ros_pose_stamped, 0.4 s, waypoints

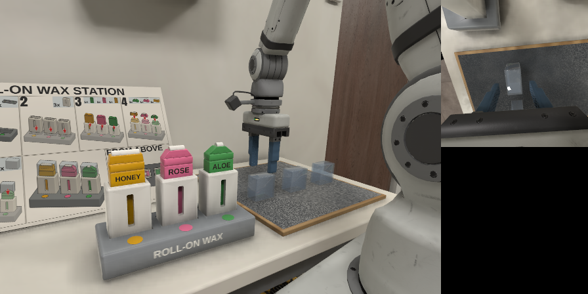R 433 -152 94, 0 0 -100, 99 -11 0, 56. Camera 27 303 261, 76 -61 -21, -62 -78 3
pose: {position: {x: 0.4333, y: -0.1521, z: 0.0938}, orientation: {x: 0.746, y: 0.666, z: -0.002, w: 0.000}}
gripper: {position: 0.0559}

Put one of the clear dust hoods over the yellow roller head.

pose: {position: {x: 0.4335, y: -0.1498, z: 0.0539}, orientation: {x: 0.746, y: 0.666, z: -0.002, w: 0.000}}
